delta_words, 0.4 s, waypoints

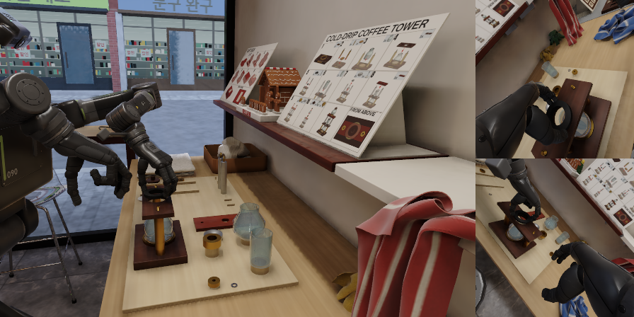R -274 248 592, 0 100 1, 83 0 57, 63, tips 15 8 125, 24 85 126, 6 86 126, -10 40 66, -22 39 59. L -223 333 834, 1 100 0, -94 0 35, 60, tips 15 -9 125, 24 -84 125, 6 -84 125, -10 -42 56, -22 -42 51. Base. Camera 1281, 1 27 96, 100 -2 0

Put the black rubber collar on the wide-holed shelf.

R right 0 open 1t500499500i500500500m500500500r500500500l500500499 L right 1 down 10 away 1 tipaway 1 close 15t500486499i499508500m500507499r500500500l501500501 B500500500
